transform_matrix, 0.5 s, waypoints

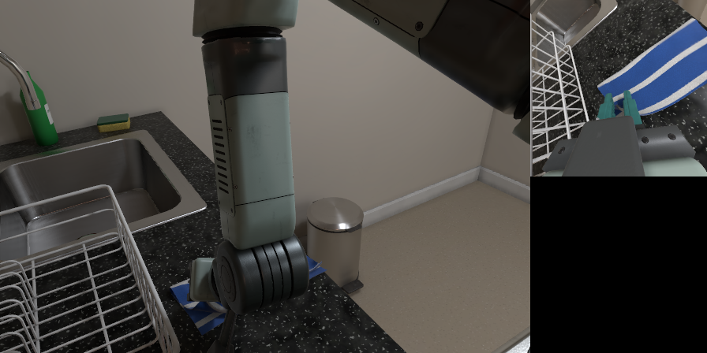R 447 68 954, 72 3 -69, -25 -92 -30, 20. Camera 12 192 1383, 78 -40 -49, -48 -87 -5
matrix: 0.649 -0.250 0.719 0.447 -0.392 -0.919 0.035 0.068 0.652 -0.305 -0.694 0.954; gripper: 0.020

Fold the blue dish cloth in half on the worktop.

matrix: 0.686 -0.263 0.678 0.433 -0.388 -0.921 0.035 0.070 0.616 -0.287 -0.734 0.965; gripper: 0.028
